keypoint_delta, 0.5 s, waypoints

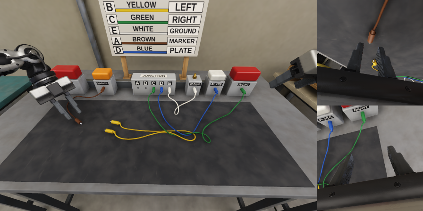R 384 215 326, 1 86 51, 100 0 -3, 66. L -312 340 324, 41 87 -29, 59 -1 81, 27. Base. Head 0 43. Camera 387, 0 68 73, 100 0 0

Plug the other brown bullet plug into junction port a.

R500501500 L500530499498502500499500499 B500500500
